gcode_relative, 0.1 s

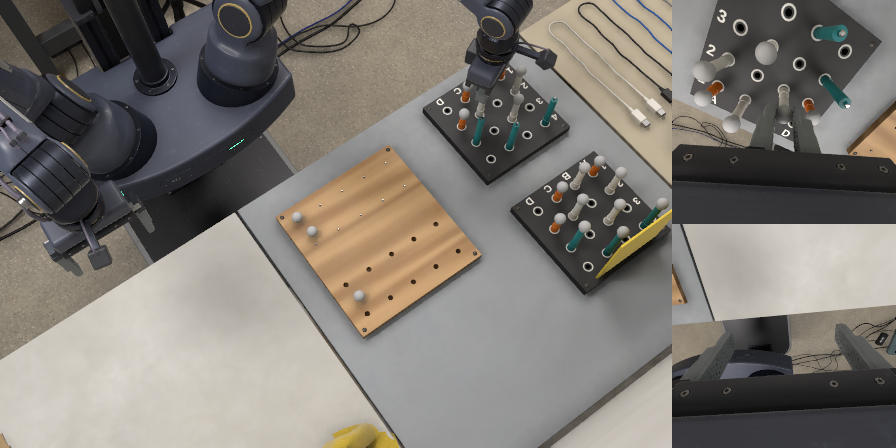R 385 -224 1060, 0 0 -100, 0 -100 0, 110. L 426 471 900, 0 0 -100, 43 -90 0, 18. Base. Camera 939 -141 2063, -36 19 -92, 56 83 -5

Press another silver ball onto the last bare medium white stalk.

T2 G91 G1 X-0.6 Y0.3 Z-3.9 A0.0 B0.0 C0.0 S0.0
